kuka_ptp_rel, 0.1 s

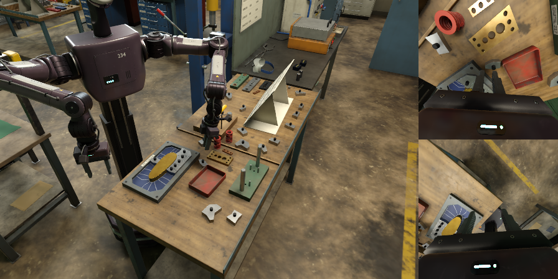R joints 125 45 -130 107 -70 19 -13, 477 -242 1081, 0 1 -100, -36 -93 -1, 59. L joints 85 57 -101 99 -68 6 26, 470 238 962, -2 -23 -97, 96 -26 4, 17. Torso joints 831. Base. Camera 1315 -316 1826, -64 43 -63, 57 82 -2

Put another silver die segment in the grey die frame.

L: PTP_REL {A1 0.25, A2 -0.93, A3 -0.51, A4 -0.17, A5 -0.18, A6 -0.87, A7 -3.11}
L: GRIP(22.8)
